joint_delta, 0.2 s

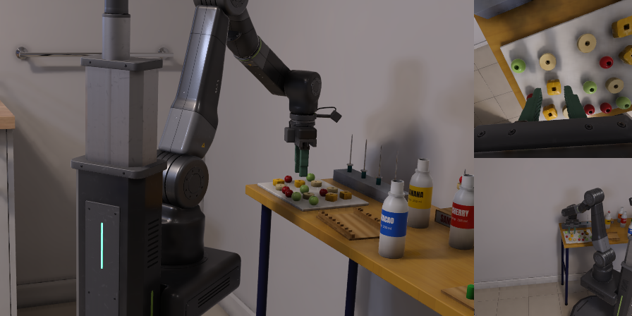R joints 10 27 94 -1 58 45, 478 -145 873, 1 -2 -100, -81 -59 0, 35. Torso joints 337. Base. Camera -1405 -837 1352, 88 41 -22, 43 -90 4

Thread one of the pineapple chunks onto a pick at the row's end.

R507521506514483480500 B500500500
